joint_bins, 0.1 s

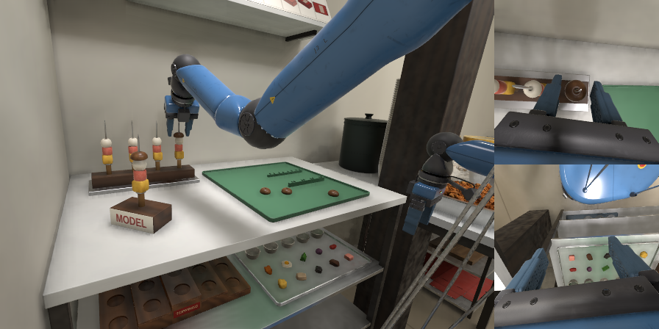R joints 5 -44 141 0 -94 -5, 192 -224 816, 7 0 -100, 0 100 0, 94. L joints 4 43 73 10 -83 165, 781 223 1008, 56 -13 -82, -23 -97 0, 46. Torso joints 657. Camera -2 560 1129, 75 -61 -26, -62 -78 6

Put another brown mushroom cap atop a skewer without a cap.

128 128 128 128 128 128 255 129 124 137 128 123 128 125 128
